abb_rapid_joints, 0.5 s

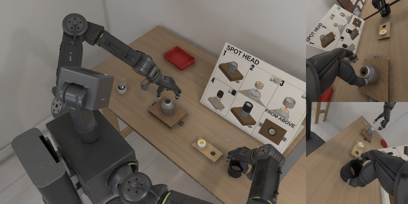R joints 95 67 -104 95 127 -65 -73, 474 -274 53, 0 0 -100, 0 100 0, 48, tips 13 9 104, 19 70 106, 5 69 106, -8 36 47, -18 35 43. L joints -47 134 44 125 82 -33 41, 464 119 117, 0 1 -100, -77 64 0, 60, tips 13 -3 105, 20 -75 106, 5 -75 105, -8 -34 56, -18 -33 50. Torso joints 652. Base. Camera -114 -587 1156, 37 53 -76, 78 -62 -5
T_ROB_R: MoveAbsJ [95.4,66.6,-104.5,95.3,126.9,-65.4,-72.7], vmax, fine, tool0;
T_ROB_R: g_MoveTo 48.4;
T_ROB_R: Set_thumb [12.8,8.6,104.3];
T_ROB_R: Set_index [19.1,70.4,105.5];
T_ROB_R: Set_middle [5.3,68.8,105.6];
T_ROB_R: Set_ring [-8.4,36.0,47.1];
T_ROB_R: Set_little [-18.2,35.0,42.5];
T_ROB_L: MoveAbsJ [-46.8,134.1,43.6,125.3,81.7,-32.8,41.3], vmax, fine, tool0;
T_ROB_L: g_MoveTo 59.9;
T_ROB_L: Set_thumb [12.8,-2.8,104.6];
T_ROB_L: Set_index [20.0,-75.4,105.5];
T_ROB_L: Set_middle [5.4,-75.2,105.4];
T_ROB_L: Set_ring [-8.0,-34.2,55.8];
T_ROB_L: Set_little [-18.3,-32.8,50.2];
Set_torso [651.9];
Set_base [0.0,0.0,0.0];

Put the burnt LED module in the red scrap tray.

T_ROB_R: g_MoveTo 33.3;
T_ROB_R: Set_thumb [14.3,30.5,100.5];
T_ROB_R: Set_index [18.9,60.1,104.6];
T_ROB_R: Set_middle [6.0,57.4,102.9];
T_ROB_R: Set_ring [-8.6,35.4,47.0];
T_ROB_R: Set_little [-17.9,35.0,42.4];
T_ROB_L: MoveAbsJ [-47.9,133.9,43.1,125.3,79.8,-32.1,42.4], vmax, fine, tool0;
T_ROB_L: g_MoveTo 55.0;
T_ROB_L: Set_thumb [12.8,-5.0,104.6];
T_ROB_L: Set_index [20.0,-74.4,105.5];
T_ROB_L: Set_middle [5.4,-73.2,105.4];
T_ROB_L: Set_ring [-8.0,-34.2,54.8];
T_ROB_L: Set_little [-17.3,-32.8,50.2];
Set_base [-0.1,-0.1,0.0];
